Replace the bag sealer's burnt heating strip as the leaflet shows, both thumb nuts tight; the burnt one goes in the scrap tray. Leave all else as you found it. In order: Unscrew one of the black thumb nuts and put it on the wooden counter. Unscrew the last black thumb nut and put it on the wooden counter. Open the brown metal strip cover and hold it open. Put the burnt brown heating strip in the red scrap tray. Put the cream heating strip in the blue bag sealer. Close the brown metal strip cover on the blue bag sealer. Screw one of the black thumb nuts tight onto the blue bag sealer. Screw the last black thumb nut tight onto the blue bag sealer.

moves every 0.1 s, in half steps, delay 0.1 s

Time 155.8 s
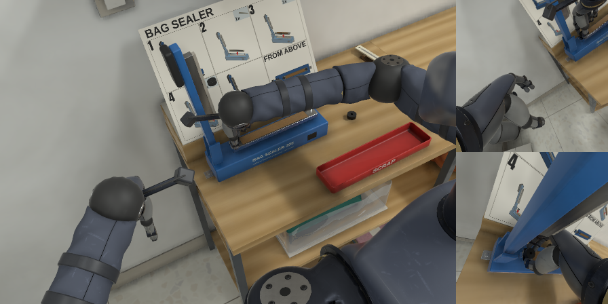C548 R483679421500600500494500600022t515529624i524565625m506565625r490540566l479539559e566632408 L443655352500600500541500409070t515496625i524411626m506411625r490460566l478461560e434620252

Rt501506498i499499499r500500497l501500497
Rt500504499i500498500
R500500500500488500500m500498499r500500497
R500500500500464500500t500505499i500498500m500497499r500500497l500500498
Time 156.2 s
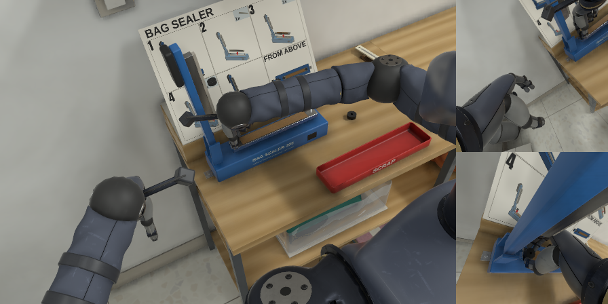C548 R483679421500600500491500600021t515530624i524565625m506565625r490540563l479539557e566632408 L443655352500600500541500409070t515496625i524411626m506411625r490460566l478461560e434620252

R503500501500436500500t501506499i500497499m500496499l500500498e556494531
R503500501498410501500r500500497l500500498
R503500501498396501500t500507498r500500497l500501498
R502500499500394500500t499508498i499497499l500501498e569504527
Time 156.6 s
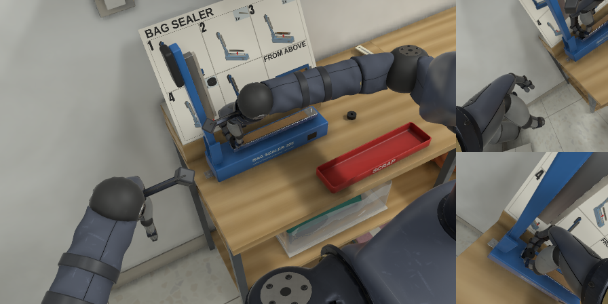C548 R484679421501600500435501576020t516530624i524565625m506564625r491540559l479540554e580632415 L443655352500600500541500409070t515496625i524411626m506411625r490460566l478461560e434620252

R500500500500402500500t500505499i499498500m500498500r500500499l500500499e553496518
R501500502498418501500t499500500i500499500m500499500r500500501l500499501
R500500500499452503500t500498500i500501500m500501500
R500500500499506503500t500497500i500502500m500502500e503496501
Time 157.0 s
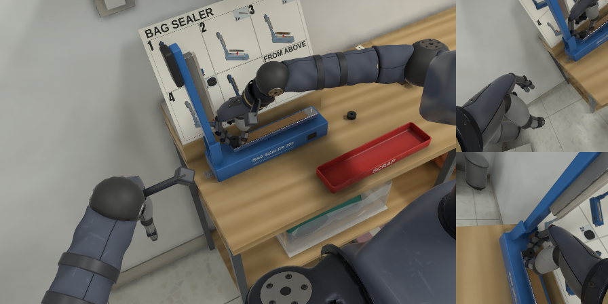C548 R484679421500600500404500528021t516529624i524566625m506565625r491540559l478539554e587632417 L443655352500600500541500409070t515496625i524411626m506411625r490460566l478461560e434620252

R499500498500554500500t500497500i500503500m500503500r500500501e488498496
R499500498500586500500
R499500498500604500500t500499500i500499500m500501500r500500501l500500501
R497498499500610500500i500499500r500500503l500500503
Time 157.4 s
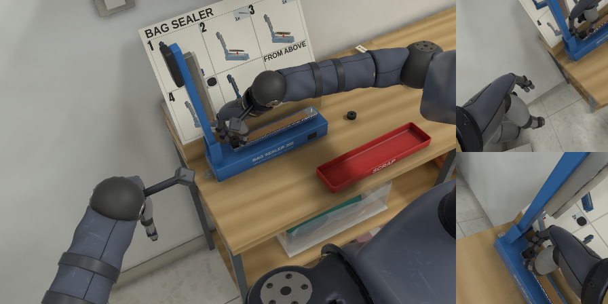C548 R484680421500600499427501568027t516527624i524568625m506567625r491540560l478539554e584632416 L443655352500600500541500409070t515496625i524411626m506411625r490460566l478461560e434620252

R497498499502604499500t499504500i500496500m500496500r499501506l500500505
R497498499502586499500t499501500i499500500m500499500
R500498500502550499500t500505499i500498499m500497499r500501502l501500501
R502500499502496499500t501508498i499497499m500496498r500500497l501501497
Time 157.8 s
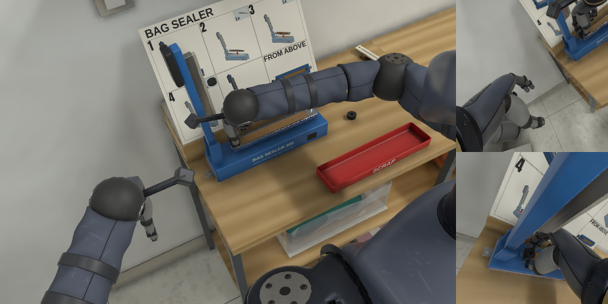C548 R483679421500600500488500599023t515529624i523566625m506566625r490540566l478539559e567632409 L443656352500600500541500409070t515496625i524411626m506411625r490460566l478461560e434620252

R503500501499448498500t500506499i500497500m500497499r500500497l501501497
R503500501499414498500t500503499i500499500r500500497e572498536
R503500501500396500500t499504499i500498499r500500497l500500498
R503498501498392501500t499505499m500497499l500500498
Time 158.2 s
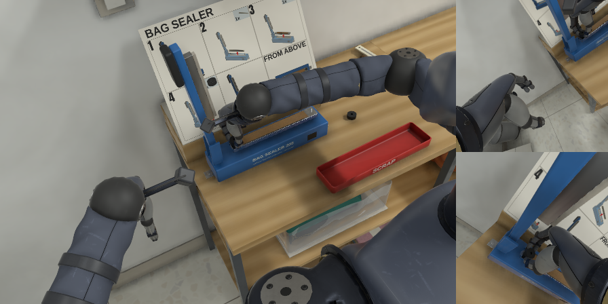C548 R484679421501600500437500578020t516530623i524565625m506565625r490541562l479540556e579633415 L443655352500600500541500409070t515496625i524411626m506411625r490460566l478461560e434621252

R503500501498398501500t499503499i500498499m500498499r500500499l500500499e558496520
R501500502499416503500t500501500i500500501m500499500r500500501l500500501
R500498500501448502500t500498500i500501501m500501500r500500502
R500500500501500502500t500497500i500502500m500503500
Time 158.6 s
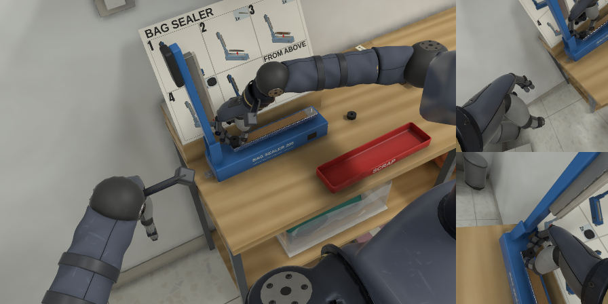C548 R484679421501600500405501531021t517530624i524566625m506565625r490540561l479540555e587632417 L443655352500600500541500409070t515496625i524411626m506411625r490460566l478461560e434620252

R500500500498550501500i500503500m500503500
R499500498498584501500i500502500e469506490
R499500498500602500500t499500500i500499500m500499500r500500501l501500501
R497500499502610499500t499500500i500499500m500499500r500500502l500500502
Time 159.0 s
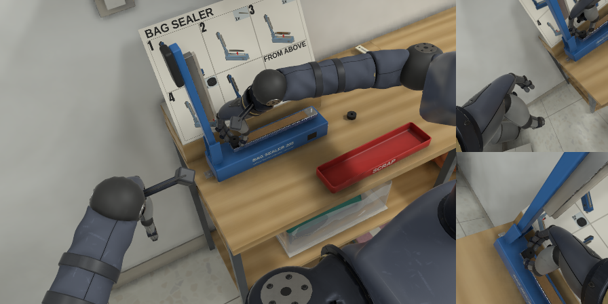C548 R484679421500600499425501567026t516527624i524568625m506568625r490540562l478540556e584633416 L443655352500600500541500409070t515496625i524411626m506411625r490460566l478461560e434620252

R498498501502606499500t499502501i500496500m500496500r500500504l500499504
R499500498502586499500i500496500m500496500l500499503
R499500498502554499500t499503500e453488474
R500500500499500498500i500499500m500499500
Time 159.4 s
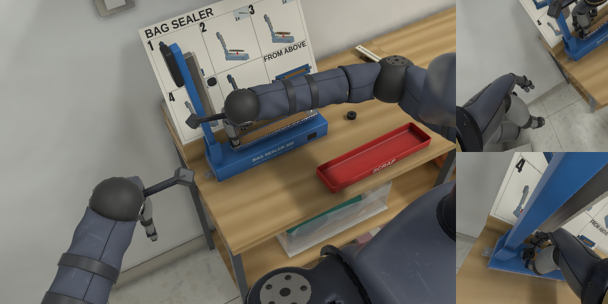C548 R483679421499600500488500599022t515529624i524565625m506565625r490540566l479539560e567633409 L443655352500600500541500409070t515496625i524411626m506411625r490460566l478461560e434621252

R502500499499450498500t501506498i499498499m500497499r500500497l500500498
R503500501500416500500t501510497i499496499m500496498l501500497e568494536
R503500501500398500500
R503500501500396500500i499494499m500495499r500500497l501501497
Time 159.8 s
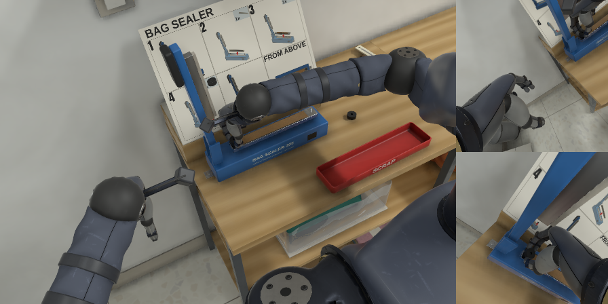C548 R483679421501600500447500585020t516530624i523565625m506564625r490540564l479539557e575632413 L443655352500600500541500409070t515496625i524411626m506411625r490460566l478461560e434621252

R503500501498402501500t500507499i500496499m500496499l500500498
R501498502499416503500t500502500i500499500m500499500r500501500l500500501
R501498502501438502500t500499500i500501500m500501500r500500502e521504505
R500500500501488502500t500498500i500502500m500502500
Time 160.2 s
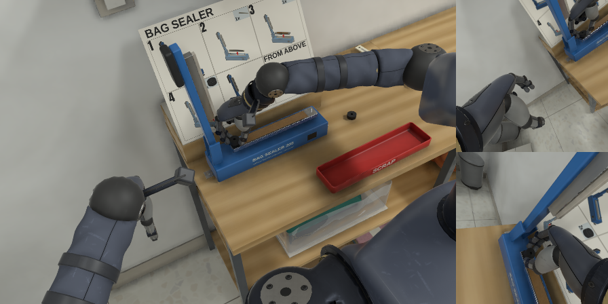C548 R484679421500600501404500529021t517529624i524565626m506565625r490541563l479539557e587634417 L443655352500600500541500409070t515496625i524411626m506411625r490460566l478461560e434621252

R500500500498540501500t499497500i500503500m500504500
R499500498498578501500e471502491
R499500498500598500500t499500500i499500500m500501500
R497500497500606500500t499500500i500499500r500500501l500500501
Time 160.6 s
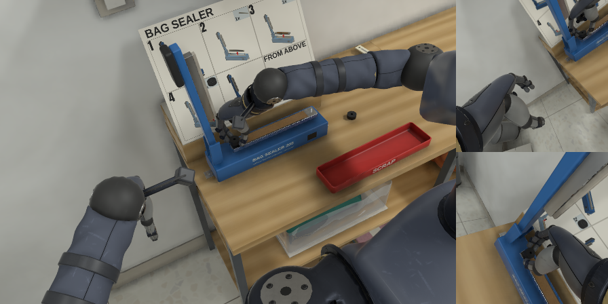C548 R484679421500600499429501570026t516527624i524568626m506568625r490540564l479539557e582634416 L443655352500600500541500409070t515496625i524411626m506411625r490460566l478461560e434620252

R497498499502606499500t499503500i500496500m500497500r500500502l500500502e418492465
R497498499501592497500i500499500m500499500
R500498500501570497500t500507499i500497499m500497499r500500499l500500499
R502500499502540499500t501511497i499495498m500495498r500500497l501500497
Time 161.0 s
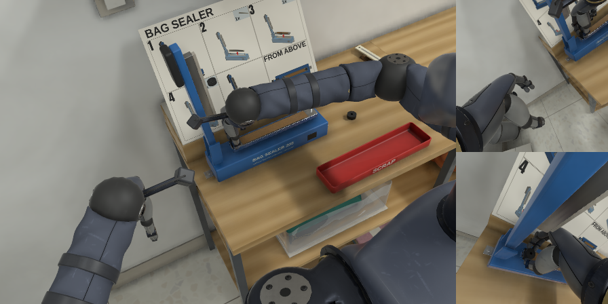C548 R483679421500600499488501599022t515529624i524565625m506566625r490540565l479539559e567633409 L443655352500600500541500409070t515496625i524411626m506411625r490460566l478461560e434621252

R503500501502516499500t501511497
R501500502i499495499r500500497l501501497
Rr500500497
R501500502500498500500l500500498
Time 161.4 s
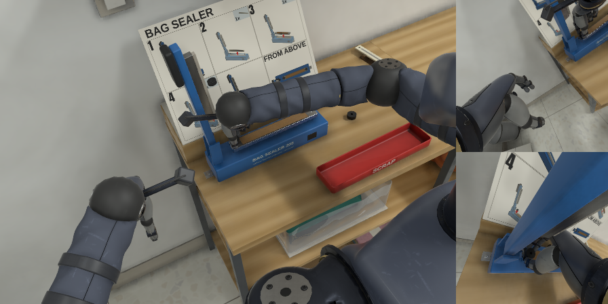C548 R483679421500600500495500600019t514531624i523564625m506565625r491540561l479540555e565633407 L443655352500600500541500409070t515496625i524411626m506411625r490460566l478461560e434621252

R502500499500484500500r500500497l500500498
R502500499500466500500l500500498
R500500500498436501500e553496530
R500500500497406499500r499501498l500501498
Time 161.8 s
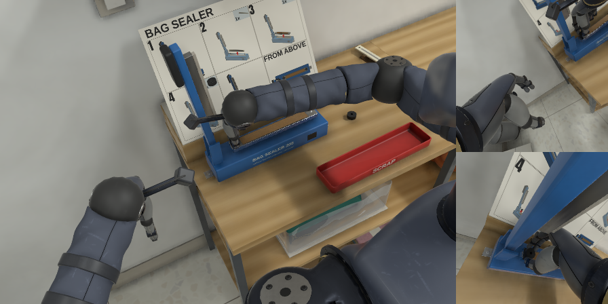C548 R483679421500600500477500597019t515531624i523564625m506565625r491540559l479540553e568634409 L443655352500600500541500409070t515496625i524411626m506411625r490460566l478461560e434621252

R502500499500392500500
R502502499501392502500t501508498i500496499m500497499e571504528
R502502499498400501500t500503500i500498500m500499500r500500501l500500501
R500500500498414501500t500499500i500501500m500501500r501499501
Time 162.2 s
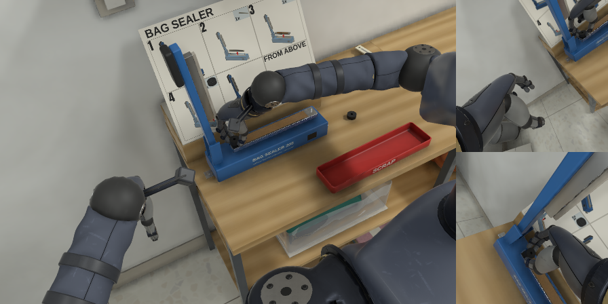C548 R484679421501600500411501545019t515531624i524565625m506565625r490541557l478541552e586634417 L443655352500600500541500409070t515496625i524411626m506411625r490460566l478461560e434621252

R500500500499468503500t500497500i500502500m500502500l500499501
R500502500499530503500t500497500i500503500m500503500
R499502498500574500500t500497500i500503500m500504500e476504492
R499500496500596500500t500499500i499500500m500499500r500500501
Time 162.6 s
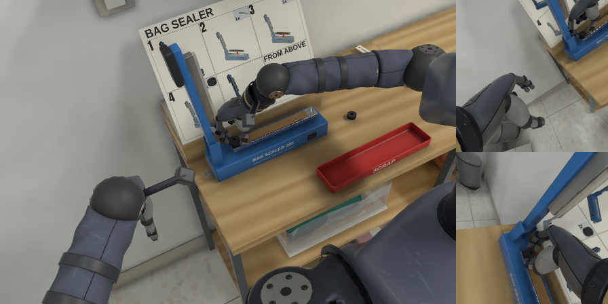C548 R484680421501600500416501554026t515528624i524568625m506568625r491540558l478540553e585635416 L443655352500600500541500409070t515496625i524411626m506411625r490460566l478461560e434621252

R497498499500606500500t500499500m500499500r500500502l501499502
R498498501502608499500t500502500i500498500m501499501r499500508l501499507e418490465
R497498499502594499500t500503500i501496500m501496500
R499498498502572499500i501498500m500499500r499501505l500500504e440480468
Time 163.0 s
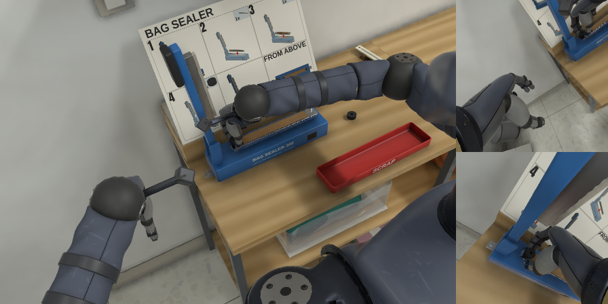C548 R483679421500600500476500597024t515528624i523566625m506567625r490540565l479539558e570634410 L443655352500600500541500409070t515496625i524411626m506411625r490460566l478461560e434620252

R502498499499522498500t500508498i500496499m500496499r500501499l500501499e482472491
R502498499499468498500t501508498r500500497
R503500501500428500500t501508498i499496499m500496498r500500497l501500497
R503500501500402500500t500508498i499496499m500496498r500500497l501500497
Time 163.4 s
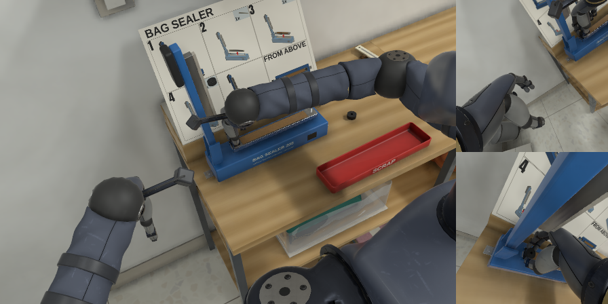C548 R483679421500600500463500593020t516531624i524565625m506566625r490540563l479539557e573631412 L443655352500600500541500409070t515496625i524411626m506411625r490460566l478461560e434620252

R502500499500394500500r500500497
R502500499500398500500t499509498i499495499m500496499
R500498500501410502500t500504499i500498499m500498499r500500499
R501498502499426503500t500499500i501500500m500499500r500500502l500500501
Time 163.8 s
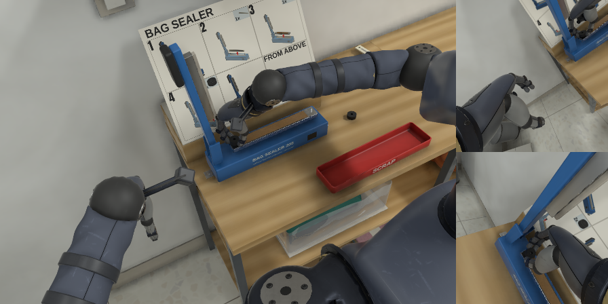C548 R484679421501600500413501550019t516531624i523565625m506566625r490540561l479539555e584633416 L443655352500600500541500409070t515496625i524411626m506411625r490460566l478461560e434620252

R500498500499468503500t500498500i500502500m500502500
R500498500498522501500t500497500i500503500m500503500
R499500498500564500500t500497500i499503500m500503500
R499500496500590500500t500498500
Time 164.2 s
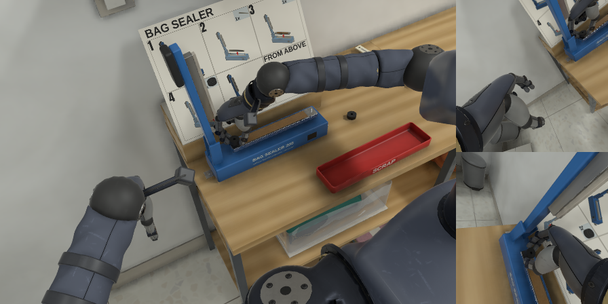C548 R484679421500600500413501549025t516528624i524568625m506568625r490540563l479539556e585634417 L443655352500600500541500409070t515496625i524411626m506411625r490460566l478461560e434620252

R499500498500604500500i500500501m500499500r500500502l500500502
R498500501502608499500t499499500i500499500
R498500501502600499500t499503500i500495500m500496500r500500503l500500503
R499500498502582499500m500496501e432490464
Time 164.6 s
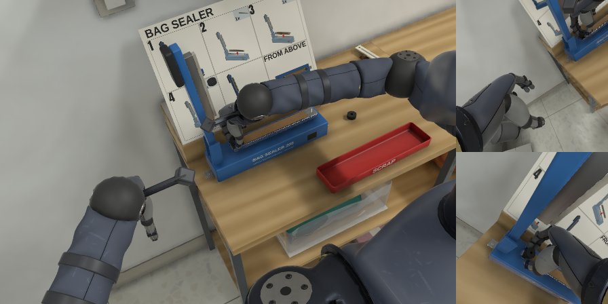C548 R483679421500600499471500596025t516527624i523567625m506567625r490540565l479539558e571634411 L443655352500600500541500409070t515496625i524411626m506411625r490460566l478461560e434620252

R500498500501540497500t500499500i500499500m500501500
R502498499501484497500t500502499i500499499m500499499r500501500
R504500499500438500500t500506499i500497499m500497498r500500497l500500498e550494529
R504500501498408501500t501509498i499495498m500495498
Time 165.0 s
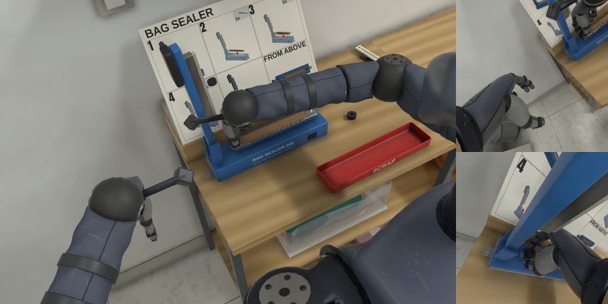C548 R483679421500600500467500595022t515530623i524566625m506567625r490541565l479539559e572632411 L443655352500600500541500409070t515496625i524411626m506411625r490460566l478461560e434620252

R502498499498396501500r500500497l501500497
R500500500500396500500t500508498i499493499m500495499r500500497l501501498
R500498500501404502500t500505499i500496499m500497499r500500499l500500499e548504517
R500498500499420503500t500501500i500499500m500499500r500500501l500500501
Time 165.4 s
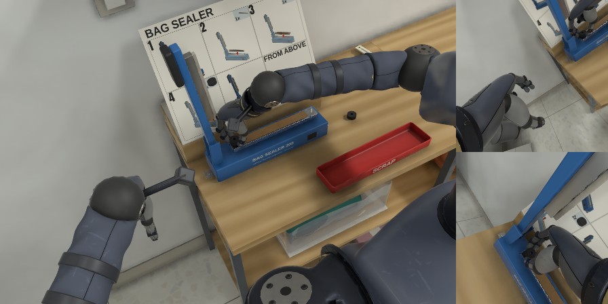C548 R484679421501600500411501546020t516531624i524565625m506566625r490540562l479540556e585633417 L443655352500600500541500409070t515496625i524411626m506411625r490460566l478461560e434621252

R500498500499454503500t500499500i500502500m500502500
R500500500500506500500t500498500i500504500m500503500l500500501
R499500498500552500500t500498500m500503500
R499500498500584500500e466504488
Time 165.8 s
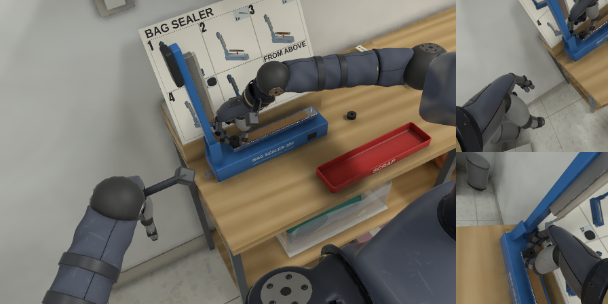C548 R484679421501600500411501545025t516528624i524568625m506568625r490540563l479540557e586633417 L443655352500600500541500409070t515496625i524411626m506411625r490460566l478461560e434621252

R498500501500602500500i500499500m500499500r500500501l500500501
R497500499500608500500r500500502e426496471
R497500499502604499500t499502500i500496500m500496500r500500503l500499502
R498498501502586499500i500496500m500496500
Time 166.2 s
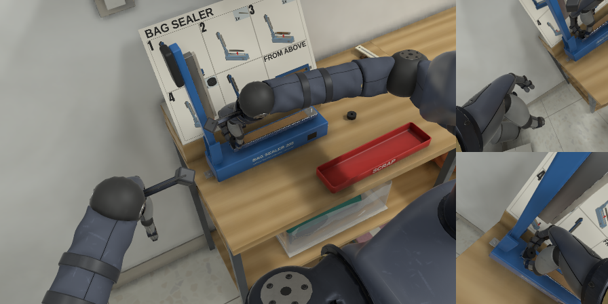C548 R483679421500600499467501594025t516528624i524567625m506567625r490540565l479539558e572634411 L443655352500600500541500409070t515496625i524411626m506411625r490460566l478461560e434620252

R500498500502562499500t499499500i500501500m500501500e445484470
R502498499501532497500t500502499i500500499m500499499r500500499
Rt501507498i499498499m500497498r500500497l501501498
R502500499500502500500t501510498i499496499m500495499
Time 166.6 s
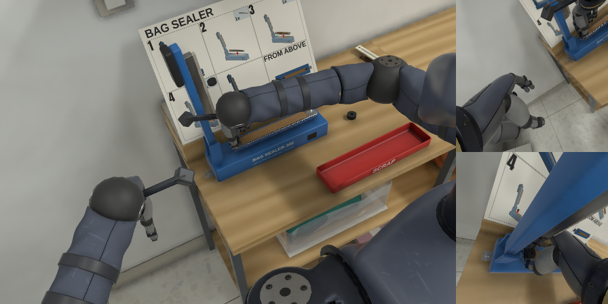C548 R483679421500600500495500600022t515530623i524566625m506567625r490540565l479539559e565632408 L443655352500600500541500409070t515496625i524411626m506411625r490460566l478461560e434621252

Rr500500497l501501497
Ri500496499r500500497
R500500500500492500500i500495499m500495498l500500498
R501500502500468500500t500508498r500500497l500500498
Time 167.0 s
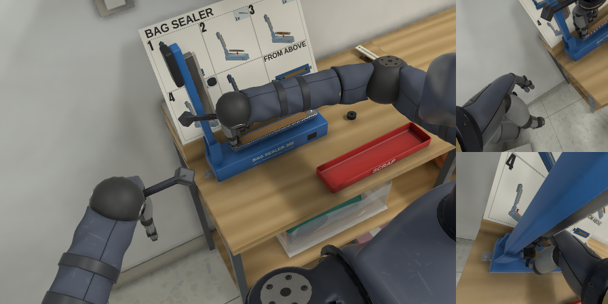C548 R483679420500600500493500600020t515532624i524565625m506566625r491540561l479540556e565632408 L443655352500600500541500409070t515496625i524411626m506411625r490460566l478461560e434621252

R503500501500440500500m500494498l500500498
R503500501500414500500r500500497l500501498e570498537
R503500501500398500500
R503500501500394500500m500496499r499501498l500501498
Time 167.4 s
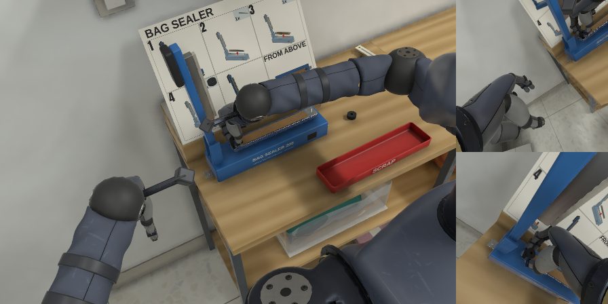C548 R483679421501600500438500579019t515531624i524565625m507565625r491540559l479540553e579632415 L443655352500600500541500409070t515496625i524411626m506411625r490460566l478461560e434621252

R500502500498398501500t500506498i499497499m500497499r500501499e553500519
R500502500498414501500t500502500i500499500m500499500r500500501l500499500
R500500500499444503500t500499500i500501500m500501500l500499501
R500500500499496503500t500498500i500503500m500502500
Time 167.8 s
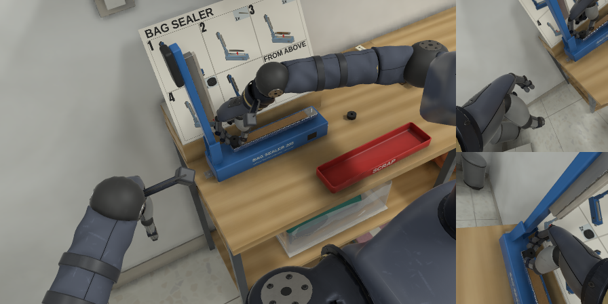C548 R484679421500600500404500529021t515530624i524565625m506566625r491540559l478540553e587633417 L443655352500600500541500409070t515496625i524411626m506411625r490460566l478461560e434621252

R500502500500544500500t500497500i500504500m500504500
R499502498500580500500i500503500m500503500e469506490
R497500499500602500500t500499500i500499500m500499500r500500501l500500501
R497498499500610500500t500499500i500499500m500498500r500500503l500500502
